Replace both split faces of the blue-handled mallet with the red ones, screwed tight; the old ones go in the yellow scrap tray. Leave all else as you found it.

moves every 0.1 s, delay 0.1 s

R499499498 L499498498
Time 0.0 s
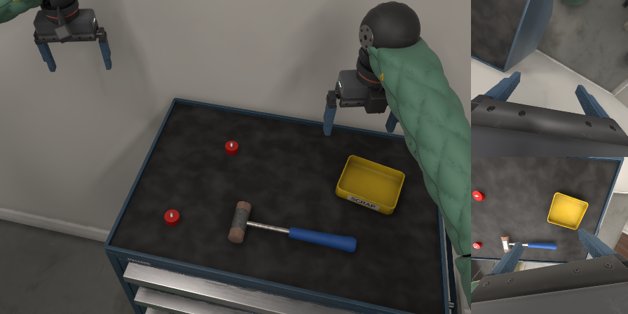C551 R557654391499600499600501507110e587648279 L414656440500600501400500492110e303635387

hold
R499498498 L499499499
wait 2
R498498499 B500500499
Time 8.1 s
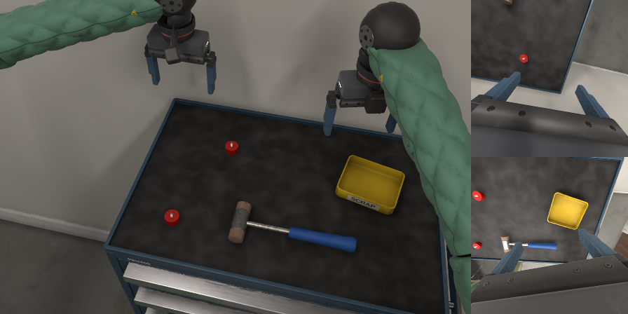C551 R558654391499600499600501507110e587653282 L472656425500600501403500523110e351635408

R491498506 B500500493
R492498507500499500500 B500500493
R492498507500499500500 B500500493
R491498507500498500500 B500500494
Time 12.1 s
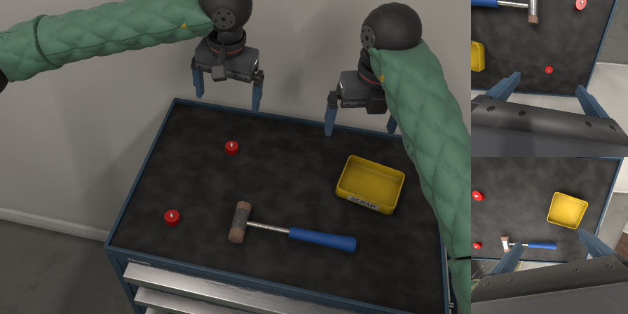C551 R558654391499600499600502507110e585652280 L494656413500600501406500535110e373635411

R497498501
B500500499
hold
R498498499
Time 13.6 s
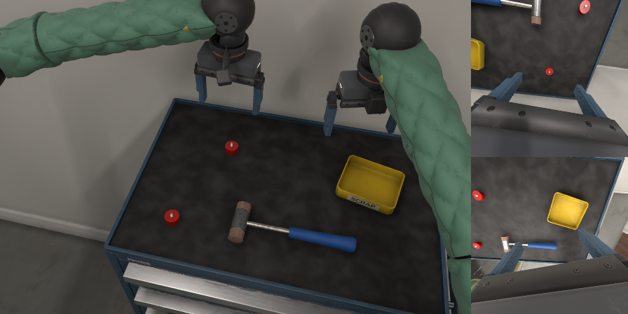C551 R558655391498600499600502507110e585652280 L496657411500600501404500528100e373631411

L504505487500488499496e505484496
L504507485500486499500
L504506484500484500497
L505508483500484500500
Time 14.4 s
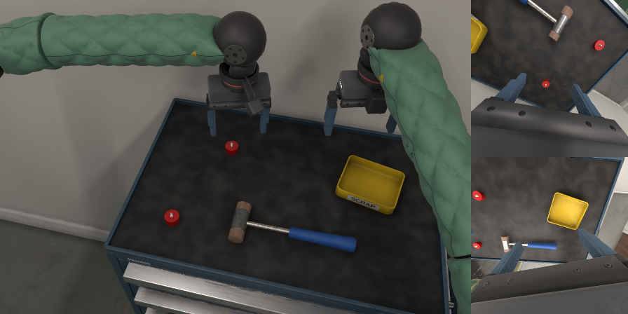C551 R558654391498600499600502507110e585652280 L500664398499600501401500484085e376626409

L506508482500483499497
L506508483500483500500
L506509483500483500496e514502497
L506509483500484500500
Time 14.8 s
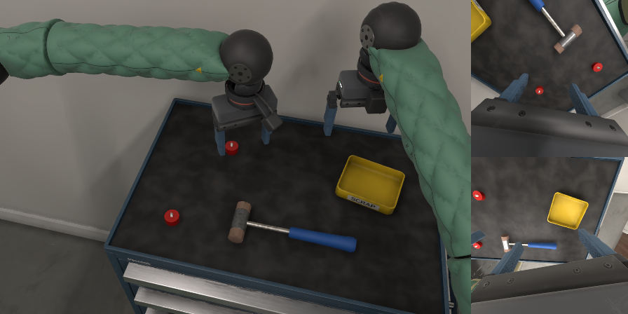C551 R558654391498600499600502507110e585652280 L503668391499600501408500461078e379626408

L506508483500484500497
L506508482500483500500
L506508483500483500496
L506507484500483499500
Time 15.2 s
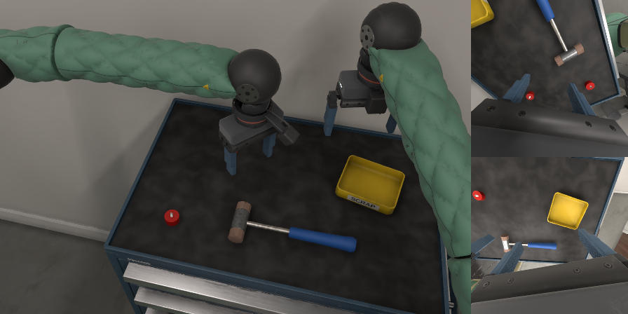C551 R558654391498600499600502507110e585651280 L506672384499600501420500440071e383625407

L506508484500483499497
L505507483500483500500
L506508481500483500496
L506508482500483500500
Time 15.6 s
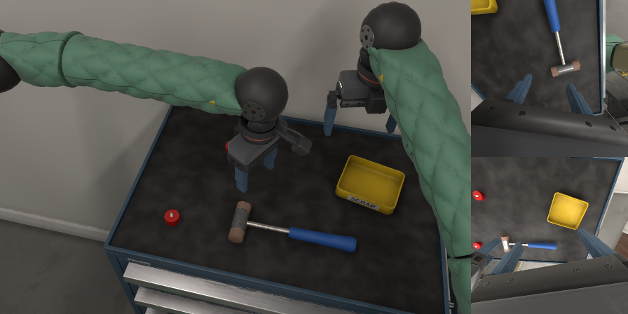C551 R558654391498600499600502507110e585651280 L509676378499600501437500423064e386626406

L505508482500483500497
L505508482500483500500
L505507482500484499496
L504507484500485499500
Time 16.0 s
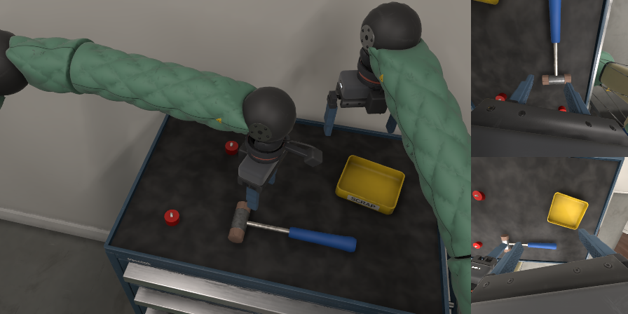C551 R558654391498600499600502507110e585651281 L512680370499600500457500410057e390626405

L503507487500487500497
L504506489500489500500
L503504491500491500496
L502502492500493500500
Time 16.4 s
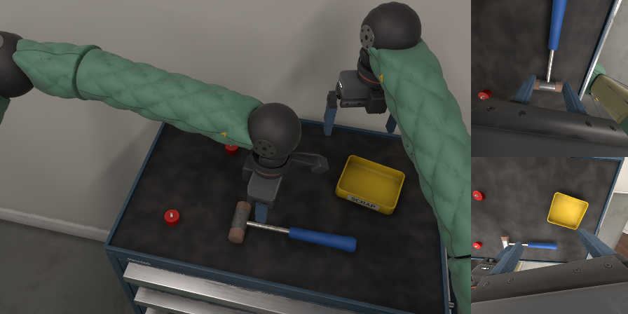C551 R558654391498600499600502507110e585651281 L514683366499600500472500404050e393626404

L500500494500495500500
L499499497
hold
hold
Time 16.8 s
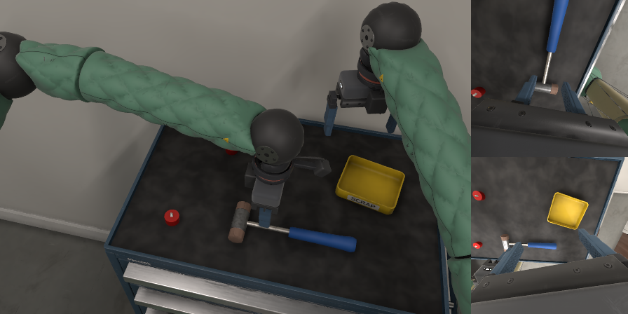C551 R558654391498600499600502507110e585651281 L515684365499600500477500403050e394626403

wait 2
L498497498
hold
L498497499
hold
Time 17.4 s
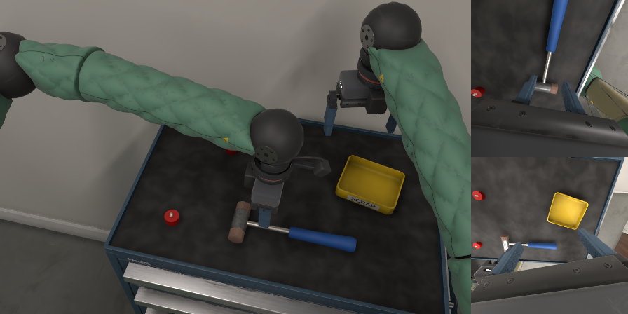C551 R558654391498600499600502507110e585651281 L514683364499600500477500403050e394626403

hold
L498503500500499500497
L497509501500499500505
L496516503
L496520505500499499497
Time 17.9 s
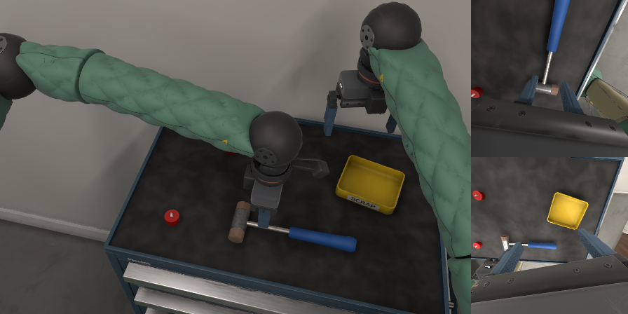C551 R558654391498600499600502507110e585651281 L514687365499600500478500403045e393628404

L496523505e501515502
L496524504500499499497
L497522501
L498522499500500500497
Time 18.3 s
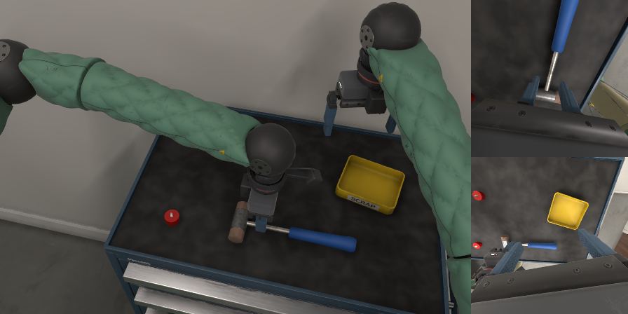C551 R558654391498600499600502507110e585652281 L513697367500600500479500402039e392632405

L498518498
L498514498
L498506499
hold
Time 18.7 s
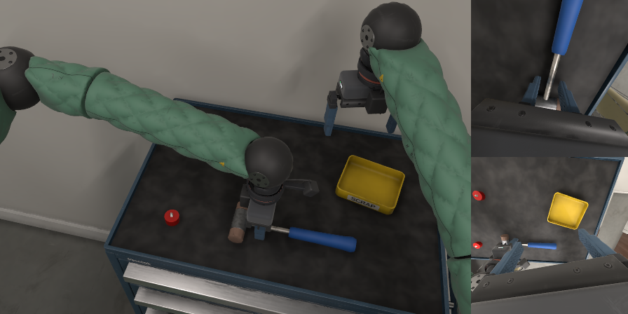C551 R558654391498600499600502507110e585652281 L513704367499600500479500402036e393636406

hold
L499499500
hold
L499501499
hold
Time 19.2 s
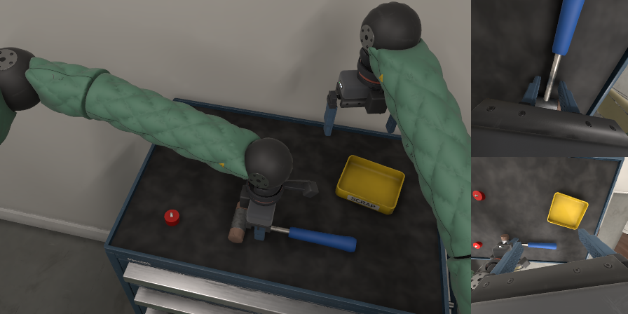C551 R558654391498600499600502507110e585652281 L513704367499600500479500402036e393636406

L498501499
L498501500
hold
L499501499
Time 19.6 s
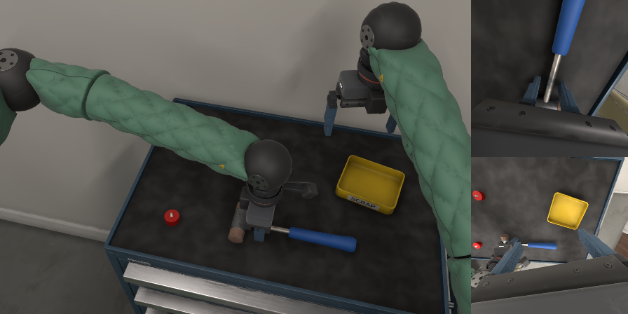C551 R558654391498600499600502507110e585652281 L513705367499600500479500402036e392636406

L499501499
L499498499
hold
hold
hold
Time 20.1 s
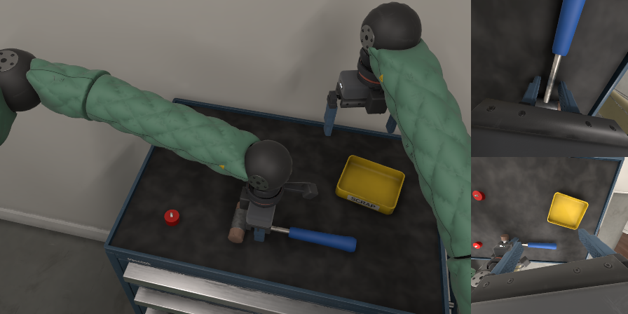C551 R558654391498600499600502507110e585652281 L513705367499600500479500402036e393637406

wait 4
L499498499500500500464
hold
hold
hold
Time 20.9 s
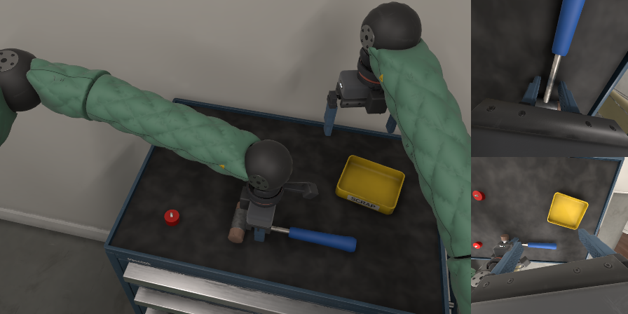C551 R558654391498600499600502507110e585652281 L513705367499600500479500402015e393636406

hold
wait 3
R498496499 L499496500
R498490499e498494505 L499490500e504496499
R498481499e498486505 L499480499e504488499
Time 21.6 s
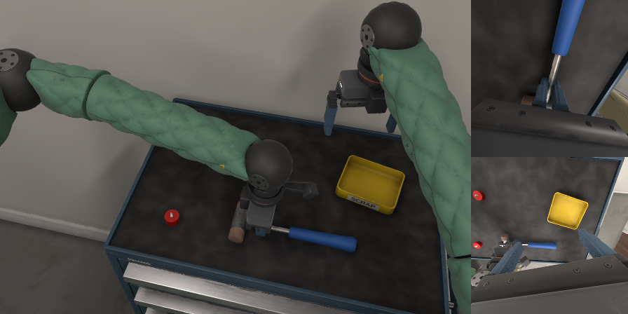C551 R558653391498600499600502507110e585651281 L513704367498600500479500402010e393636405

R498472499e498479506 L498471499e503481499
R498473498e498482506 L498470498e503483499
R498478499e498484506 L498475499500500498500e503487500
R498479500e498483505 L499477499e504486500
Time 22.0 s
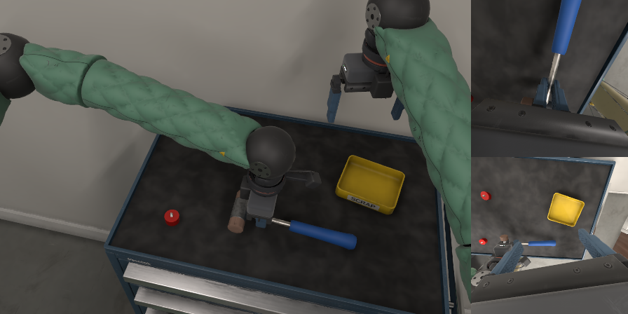C551 R558643391499600499600502507110e584642281 L513694367499600500479500402010e393626405

R499478500e498481505 L499477500e504484500
R499480499e499481503 L500478500e505484499
R498489498e499490503 L499487499e504494500
hold
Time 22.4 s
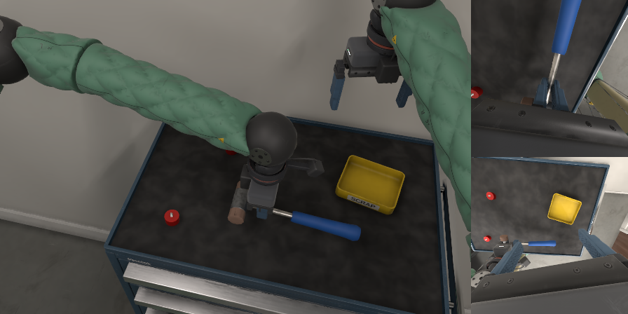C551 R558637391499600499600502507110e585634280 L513687367499600501479500402010e393618405

hold
hold
hold
R497497499500501500500e499499503 L499496499500501497500e502505500
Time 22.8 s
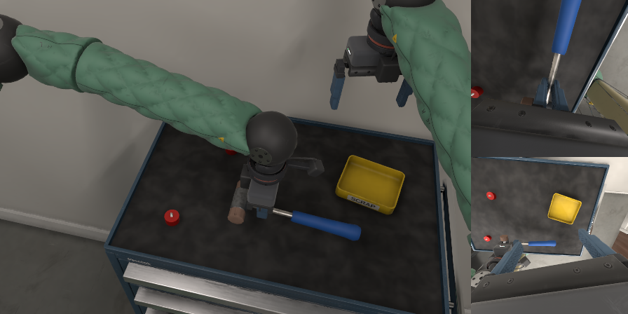C551 R558637391498600499600502507110e585635281 L513687367499600500479500402010e393619406

R495498498500503500495e499494502 L499496498500502496500
R493498497500505500500 L499496499499504494500
R492499497500507500496e499495502 L499496499499506493500
R490499498500508500500e500490499 L499495500499507492500
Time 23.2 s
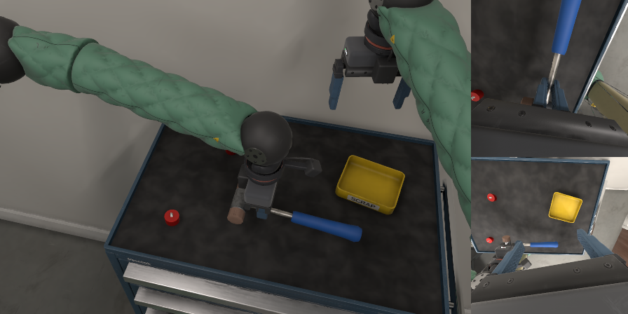C551 R556637390498600499600502500103e585632279 L513687367505600500473501404010e390620407

R489500497500510500497e500486498 L499496499499508491500
R487500496500512499500e500485497 L500496499499510489500
R486501495500514499500e499486499 L499496499499511487500
R486500496500514500500e499485498 L499493500500511487500
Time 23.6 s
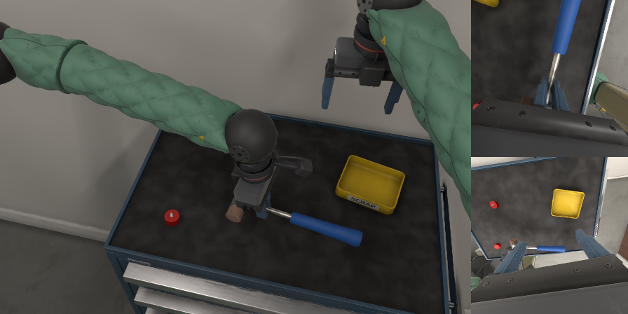C551 R551638389499600499599501484100e585625276 L513687367519598497460505408010e383624410

R486500496501514500495e499486499 L499495499500511487500
R486500496501514500500 L500495499500512486500
R485501496500514500497 L499494499500512486500
R484502496500514501500 L499495499501511486500
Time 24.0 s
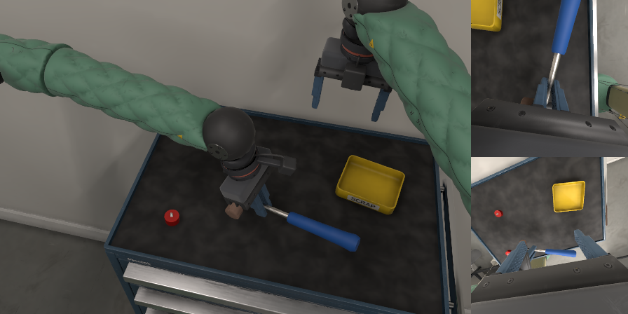C551 R546639388499600500593501464092e586620275 L513686367535593492447513416010e374630413

R485501497500514500500 L499494499502510486500
R486500496500514500500 L499494499503510486500
R485500495500514500495e498499506 L499493499503510486500
R485500495500514500500 L499493499503510486500
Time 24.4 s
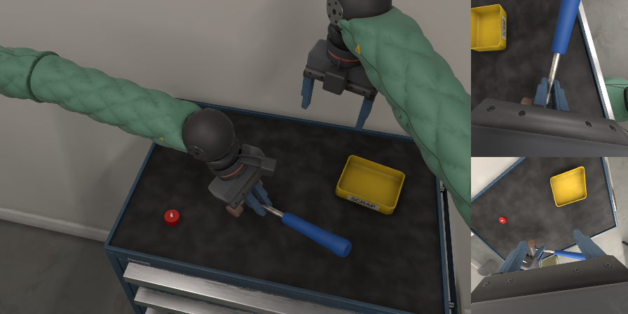C551 R540641387499600500584501446087e585620275 L513684367551586490439527426010e366636414

R485501495500514500500 L498494499504510486500
R485502496500514500500 L498494500504510486500
R486502497500514500495 L499493499504509486500
R486501496500514500500 L499494500504508486500
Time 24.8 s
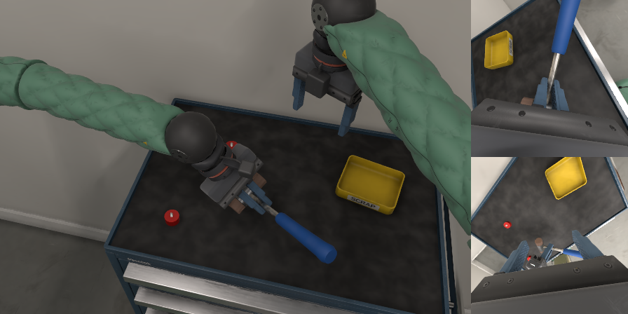C551 R535642386499600500572501431082e585620275 L513683367564575486436543437010e359643415

R486501496500515500500 L499494499505508485500
R486501496500514500500 L498494499506508485500
R485501496500514500495 L498493499506508485500
R486501495500514500500 L498494500506507486500
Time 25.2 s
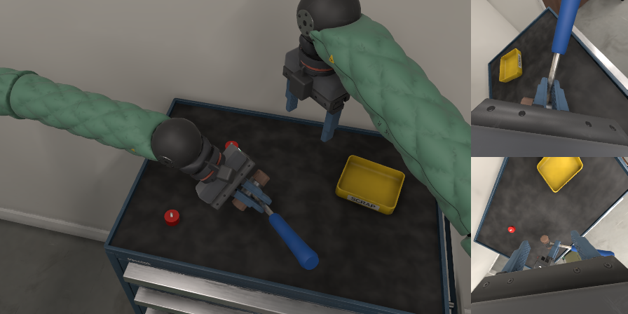C551 R529643385499600500556501417077e585620276 L513682367576563484439561449010e352651415

R486501495500515500497e498498505 L498494499506507485500
R486501496500514500500 L498493498506507485500
R485500496500514500500 L497493500507506486500
R485500496500514500500 L497493500507505486500
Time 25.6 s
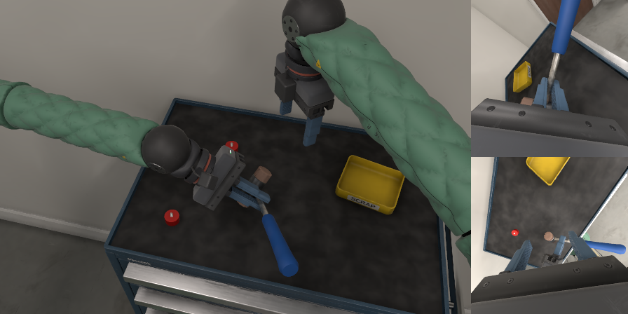C551 R524644384499600501538501408074e585619277 L513680368586548481449577462010e346658415

R486501496500514500495 L497493498507505485500
R486501496500514500500 L497493498507505485500
R485501496500514500500 L498493499507504485500
R484501496500514500500 L498493499507503485500
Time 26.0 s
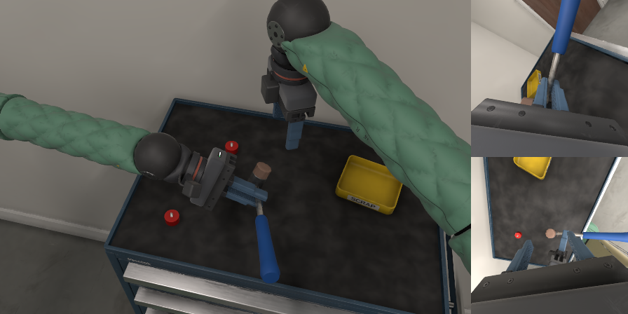C551 R518645383500600501519501402069e584618278 L512678368593532480464590475010e341667413

R485501495500514500495 L497493498508503485500
R485501495500514500500 L497493499508503485500
R486501496500514500500 L497493499508502486500
R487501497500513500500 L497494499507501487500
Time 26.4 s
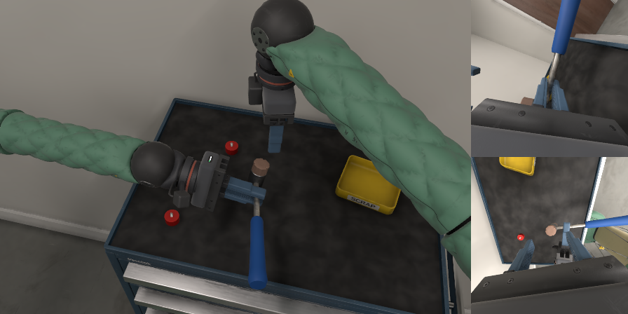C551 R513646382500600501498501400064e584618280 L512676368597515479482598488010e338677410

R488500497500511500495e497498507 L497495499506501488500
R489500497500509500500 L497494500505501490500
R491499497500508500497 L497495499504501491500
R493500497500506500500 L498495498502500493500
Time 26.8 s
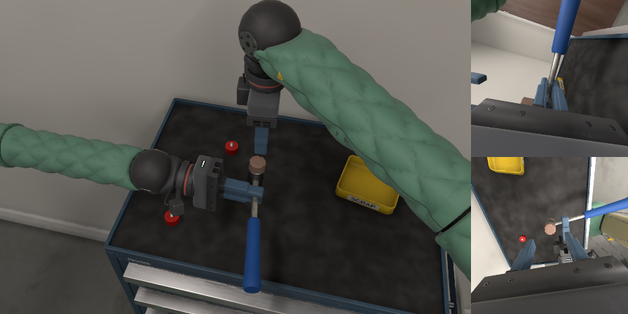C551 R509647381500600501484501401056e583617281 L511675368598503478497600497010e336685408

R495499498500504500500 L499497498501500496500
L499496499500500498500
R498498499
L498498499
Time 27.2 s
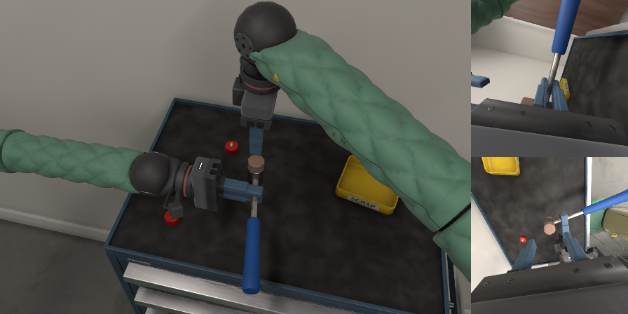C551 R508647381500600501481500402056e583617281 L511675368598499478500600499010e336688406

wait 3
R497498499
R497497499
R497497499
hold
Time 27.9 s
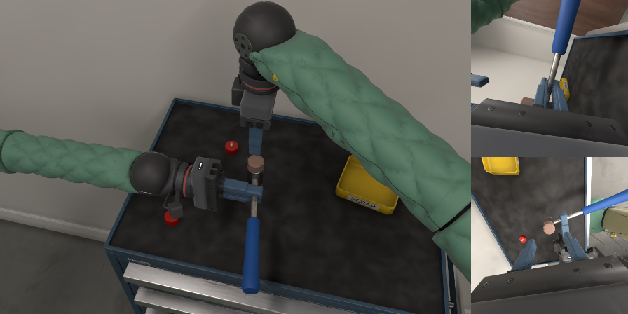C551 R508647381500600501481500402056e583616281 L511675368598500478500600499010e336688406

hold
R498503499500500500503
R498508499500500500496
R498515500
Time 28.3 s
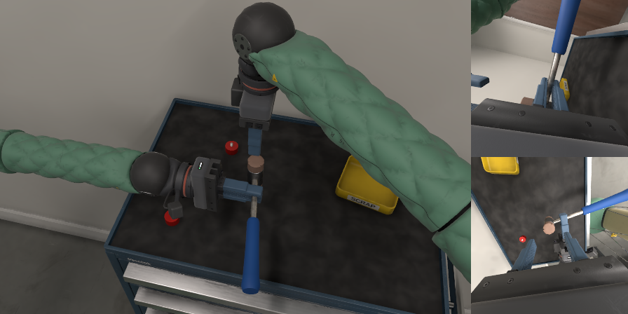C551 R508649381500600500481500402059e583617281 L511675368598500478500600499010e336688406

R498519501501500499491
R498522500
R498522500
R498521499
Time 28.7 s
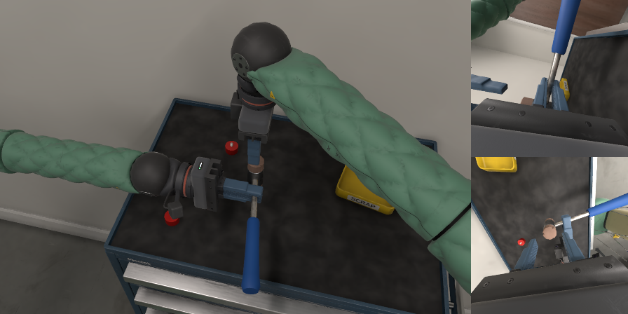C551 R507658381500600501481501402050e584621281 L511675368598500478500600499010e336688406

R498520500500500500496e500509503
R498517499
R499512499
R499505499
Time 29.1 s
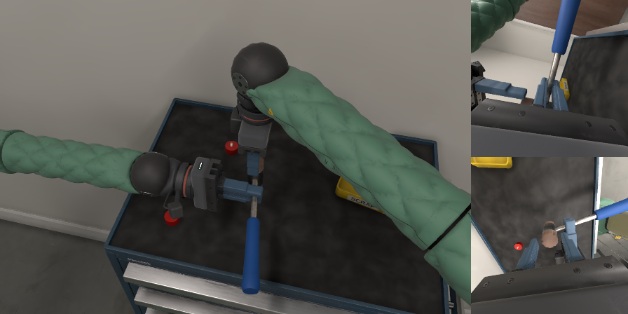C551 R507665381500600501481501402046e584624281 L511675368598500478500600499010e336688406

hold
hold
R498499500
R498501500
R498503499
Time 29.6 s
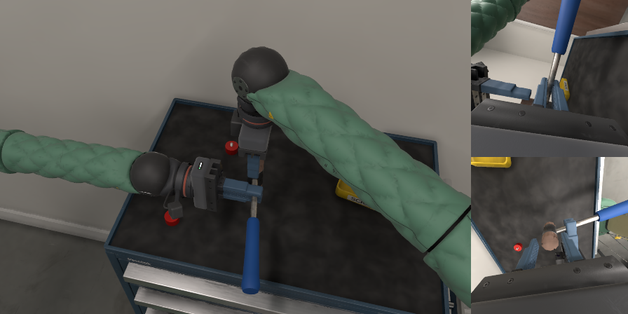C551 R507667381500600501481501402046e584625281 L511675368598500478500600499010e336688406

R498503499
R498501499
hold
R498499499500500500460
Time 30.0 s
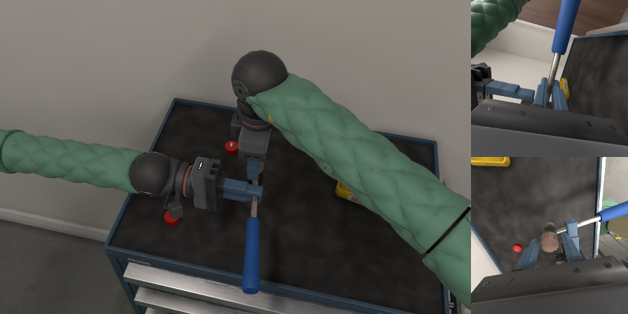C551 R507668381500600501481501402046e584625281 L511675368598500478500600499010e336688406

R498499499500500500460
R498498499500500500460
R499498499500500500464
hold
hold
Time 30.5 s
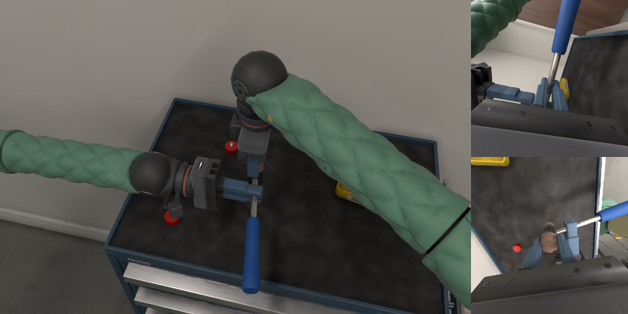C551 R507668381500600501481501402031e584625281 L511675368598500478500600499010e336688406

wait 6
R498498499500500500515
R498498499500500500506
hold
hold
